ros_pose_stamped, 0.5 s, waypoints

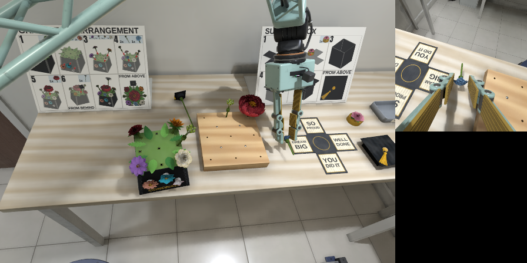R 905 -245 77, -29 -45 -85, -83 56 -1, 38. Base. Camera 340 -270 671, 50 35 -80, 63 -77 6
pose: {position: {x: 0.9051, y: -0.2445, z: 0.0775}, orientation: {x: 0.452, y: -0.848, z: 0.134, w: 0.242}}
gripper: {position: 0.0384}
base: {forward: 0.0000, left: 0.0000, turn_left: 0.000}

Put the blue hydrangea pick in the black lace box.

pose: {position: {x: 0.8670, y: -0.2268, z: 0.1465}, orientation: {x: 0.172, y: -0.959, z: 0.129, w: 0.186}}
gripper: {position: 0.0242}
